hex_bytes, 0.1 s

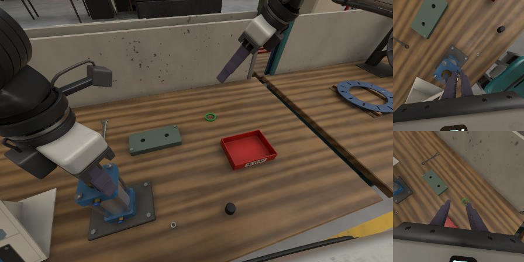R 89 238 446, -42 87 27, 55 0 84, 50. L -177 305 132, 0 100 0, 89 0 -46, 12. Base. Camera 499, 0 74 67, 100 0 0

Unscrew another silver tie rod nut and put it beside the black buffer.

8008008008008008009B98008008007FF800578FFF800800800
